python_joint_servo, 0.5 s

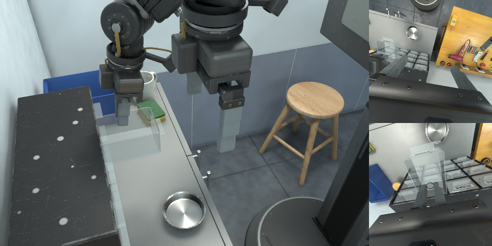R joints 105 -17 -128 33 -70 35 144, 693 -17 316, 18 0 -98, -1 100 0, 18. L joints 130 12 -124 69 -84 44 138, 595 205 481, 0 0 -100, 0 100 0, 110. Torso joints 830. Camera 731 536 782, -22 -71 -67, -95 30 0
right.servo_j([1.837, -0.288, -2.240, 0.581, -1.217, 0.617, 2.512])
right.gripper.move(0.018)
left.servo_j([2.264, 0.207, -2.163, 1.211, -1.461, 0.773, 2.409])
left.gripper.move(0.110)
torso.move(0.830)

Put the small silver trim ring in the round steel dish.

right.servo_j([1.875, -0.060, -1.869, 1.279, -1.216, 0.201, 2.749])
right.gripper.move(0.015)
left.servo_j([2.265, 0.208, -2.164, 1.209, -1.461, 0.774, 2.406])
